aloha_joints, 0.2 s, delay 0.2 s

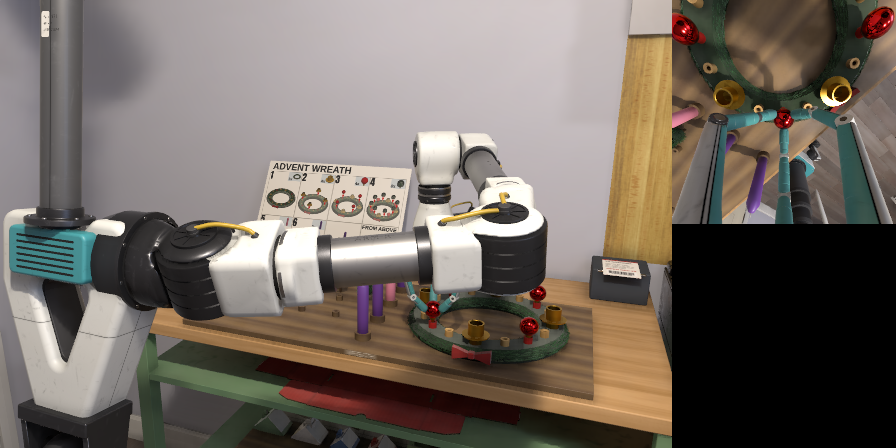R joints 118 75 -96 98 -85 102 9, 501 -413 933, 0 -3 -100, -97 -23 0, 25, tips 0 -19 199, 16 9 199, -16 10 199. Torso joints 232. Base. Camera -540 -656 1371, 89 38 -25, 39 -92 -1
[2.057, 1.313, -1.684, 1.705, -1.490, 1.772, 0.163, 0.14, 0.000, -0.019, 0.199, 0.016, 0.009, 0.199, -0.016, 0.010, 0.199, 0.232, 0.000, 0.000, 0.000]

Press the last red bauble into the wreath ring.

[2.040, 1.321, -1.689, 1.713, -1.498, 1.752, 0.162, 0.05, 0.000, -0.009, 0.196, -0.001, 0.000, 0.192, -0.001, 0.002, 0.193, 0.232, 0.000, 0.000, 0.000]
